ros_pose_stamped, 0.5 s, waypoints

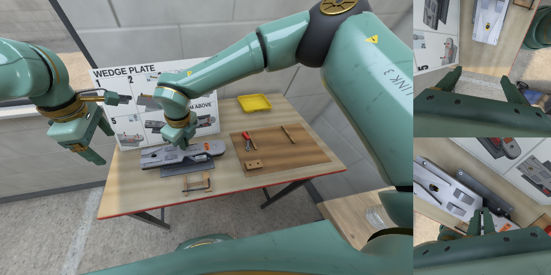R 435 16 85, 0 0 -100, 75 -66 0, 7. L 413 227 166, 0 0 -100, -100 0 0, 88. Base. Head -10 52. Camera 151 -13 480, 61 -11 -79, -17 -98 0
right_pose: {position: {x: 0.4348, y: 0.0162, z: 0.0850}, orientation: {x: -0.911, y: -0.413, z: -0.001, w: 0.002}}
right_gripper: {position: 0.0075}
left_pose: {position: {x: 0.4125, y: 0.2268, z: 0.1664}, orientation: {x: 0.707, y: -0.707, z: -0.001, w: 0.000}}
left_gripper: {position: 0.0880}
base: {forward: 0.0000, left: 0.0000, turn_left: 0.000}
head: {pan: -0.174, tilt: 0.907}

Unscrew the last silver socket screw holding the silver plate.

right_pose: {position: {x: 0.4353, y: 0.0151, z: 0.0863}, orientation: {x: -0.999, y: -0.033, z: -0.001, w: 0.001}}
right_gripper: {position: 0.0251}
left_pose: {position: {x: 0.4128, y: 0.2265, z: 0.1664}, orientation: {x: 0.707, y: -0.707, z: -0.001, w: 0.000}}
base: {forward: 0.0002, left: 0.0000, turn_left: 0.000}
head: {pan: -0.172, tilt: 0.904}
